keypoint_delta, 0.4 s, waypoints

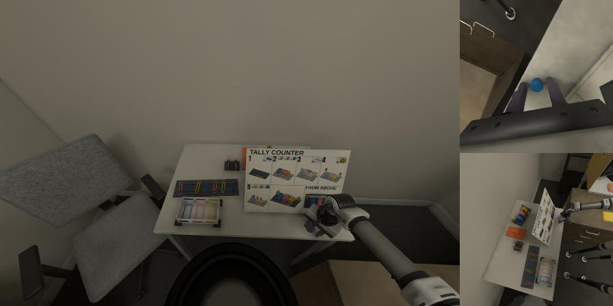R 346 680 227, 0 100 1, -64 -1 76, 40. Base. Camera 695, 0 71 71, 100 0 0

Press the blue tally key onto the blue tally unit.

R500500501474499529526500467 B500500500
